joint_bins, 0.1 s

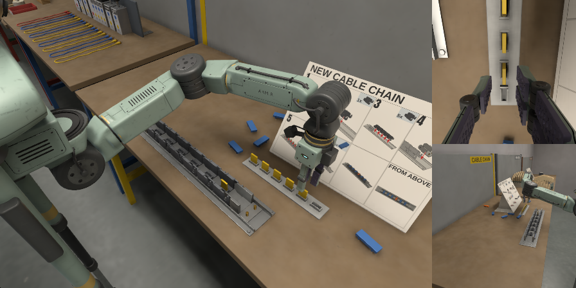R joints -1 105 86 82 -104 -96 8, 655 -378 75, 0 0 -100, 100 -1 0, 30. Torso joints 611. Base. Camera 182 -585 643, 47 57 -67, 75 -67 -4

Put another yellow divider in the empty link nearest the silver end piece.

128 126 129 129 130 130 127 40 128 128 128 128
